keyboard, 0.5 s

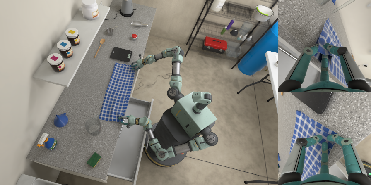R 84 1417 1139, -65 74 17, 72 67 -19, 16, tips 0 -16 147, 14 8 146, -14 8 147. L -18 1418 551, -90 37 24, -35 -93 9, 0, tips 0 7 147, 2 -3 145, -7 -4 148. Camera 2348, 9 86 50, 99 -10 0

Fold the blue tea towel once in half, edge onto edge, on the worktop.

L> d1 f1 j2 z44
